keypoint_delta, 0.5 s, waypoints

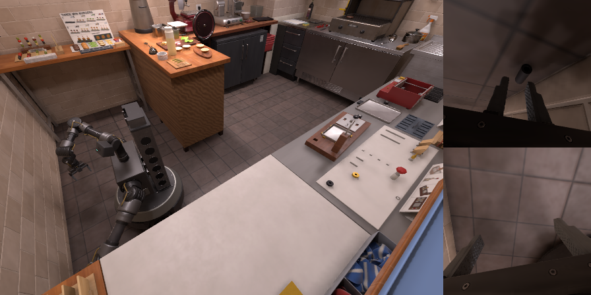R -1169 1279 941, 0 100 0, 57 0 82, 110. L -967 1538 286, -54 76 35, -62 -9 -78, 27. Base. Camera 1580, 0 71 70, 100 0 0

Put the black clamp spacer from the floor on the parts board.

R500500500 L489507499499500499499500499 B500500500
